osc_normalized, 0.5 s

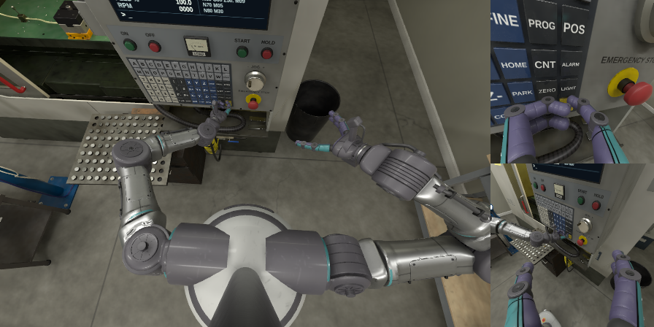R 277 -135 1616, 70 57 -43, 67 -74 11, 83, tips 0 -50 96, 8 49 97, -8 49 97. L 523 102 1386, 93 -30 -21, -31 -95 0, 0, tips 0 0 96, 8 -7 72, -8 -7 72. Camera 38 3 1982, 38 2 -92, 6 -100 0

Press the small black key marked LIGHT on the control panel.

[0.000, 0.000, 0.000, 0.000, 0.000, 0.000, -1.00, 0.000, 0.000, 0.000, 0.000, 0.000, 0.000, 0.000, 0.000, 0.000, 0.107, -0.007, 0.001, 0.000, 0.000, 0.000, 1.00, 0.000, 0.000, 0.000, 0.000, 0.000, 0.000, 0.000, 0.000, 0.000]
